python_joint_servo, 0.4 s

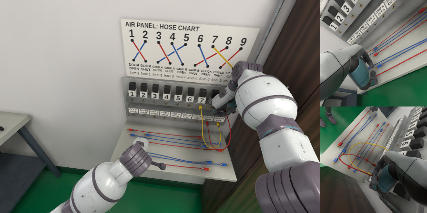R joints 96 14 -66 40 75 -85 -89, 949 -146 216, 37 -38 -85, -23 85 -48, 0, tips 26 47 134, 28 65 136, 9 54 93. L joints 29 12 -27 121 -23 -107 41, 600 159 54, 2 19 -98, -88 -47 -11, 3, tips 24 -42 133, 27 -75 136, 9 -55 92. Torso joints 537. Base. Camera 276 -102 708, 70 35 -63, 48 -88 4
right.servo_j([1.669, 0.241, -1.150, 0.706, 1.308, -1.482, -1.561])
right.gripper.move(0.000)
right.move_thumb(0.026, 0.047, 0.134)
right.move_index(0.028, 0.065, 0.136)
right.move_middle(0.009, 0.054, 0.093)
left.servo_j([0.499, 0.212, -0.463, 2.109, -0.404, -1.872, 0.718])
left.gripper.move(0.003)
left.move_thumb(0.024, -0.042, 0.133)
left.move_index(0.027, -0.075, 0.136)
left.move_middle(0.009, -0.055, 0.092)
torso.move(0.537)
base.move(0.000, 0.000, 0.000)

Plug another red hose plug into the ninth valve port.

right.servo_j([1.691, 0.175, -1.150, 0.579, 1.305, -1.464, -1.618])
right.move_thumb(0.025, 0.054, 0.131)
right.move_index(0.029, 0.061, 0.133)
right.move_middle(0.009, 0.054, 0.087)
left.servo_j([0.501, 0.211, -0.459, 2.100, -0.398, -1.866, 0.718])
left.move_thumb(0.024, -0.042, 0.134)
left.move_index(0.026, -0.075, 0.136)
left.move_middle(0.009, -0.055, 0.093)
